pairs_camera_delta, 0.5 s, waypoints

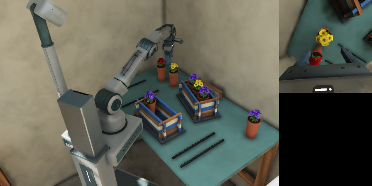R 215 -245 1856, 8 81 58, -32 57 -76, 97. Base. Camera 1913, -9 -81 -59

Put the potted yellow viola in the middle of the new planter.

position x=+1 y=+4 z=+5 rotation rx=+0.5 ry=+0.2 rz=-0.4 grip=+3 | base forward=+0 left=+0 turn_left=+0.0
